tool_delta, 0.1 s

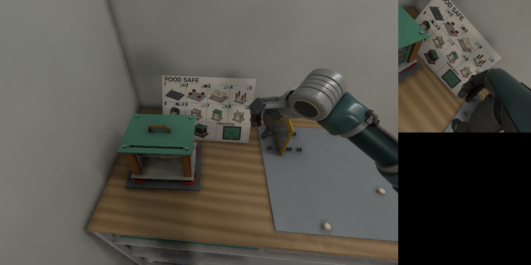R 178 400 382, 0 100 0, -19 0 98, 35, tips 15 22 124, 24 72 125, 6 72 125, -10 40 66, -22 39 60. Base. Head -6 47. Camera 718, 0 73 68, 100 0 0

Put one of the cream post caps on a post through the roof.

R500501500t500500500i500499500m500500500r500500500l501501499 B483459480 E500500
